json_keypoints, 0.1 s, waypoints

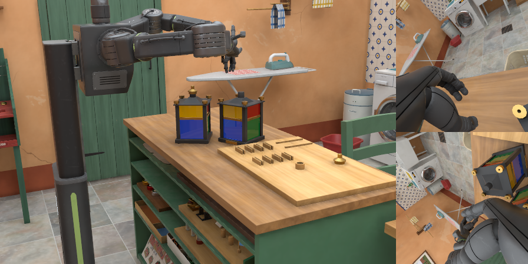R 558 -30 459, 49 73 47, 38 30 -87, 81, tips 13 -11 103, 20 89 104, 5 89 105, -9 34 56, -18 33 50. L 651 246 302, 0 0 -100, -77 -64 0, 34, tips 13 -16 104, 20 -63 105, 5 -62 105, -8 -34 56, -18 -33 50. Base. Camera -189 -1626 572, 33 91 -26, 94 -35 -3
{"right": {"points": [498.4, -117.4, 402.5, 538.4, -44.7, 502.7, 577.0, -14.5, 414.8], "thumb": [12.6, -10.8, 103.1], "index": [19.8, 88.9, 104.4], "middle": [5.5, 89.2, 105.3], "ring": [-8.5, 33.5, 55.8], "little": [-17.7, 32.9, 50.3]}, "left": {"points": [650.7, 246.3, 422.2, 629.7, 229.0, 302.2, 671.3, 263.6, 302.2], "thumb": [12.7, -15.8, 104.4], "index": [20.2, -62.8, 104.9], "middle": [5.2, -62.2, 105.0], "ring": [-8.2, -34.1, 55.6], "little": [-17.6, -33.2, 49.5]}, "base": [0.0, 0.0, 0.000]}

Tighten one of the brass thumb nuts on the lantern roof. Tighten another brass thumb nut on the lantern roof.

{"right": {"points": [469.9, -63.6, 368.8, 584.3, -32.8, 422.7, 568.4, 14.5, 335.3], "thumb": [12.6, -10.9, 103.3], "index": [19.9, 89.1, 104.4], "middle": [5.5, 89.3, 105.3], "ring": [-8.6, 33.6, 55.8], "little": [-18.2, 32.9, 50.7]}, "left": {"points": [650.8, 246.7, 422.2, 629.9, 229.2, 302.3, 671.0, 263.5, 302.1], "thumb": [12.8, -15.7, 104.4], "little": [-17.4, -33.3, 49.6]}, "base": [-0.2, -0.1, 0.000]}
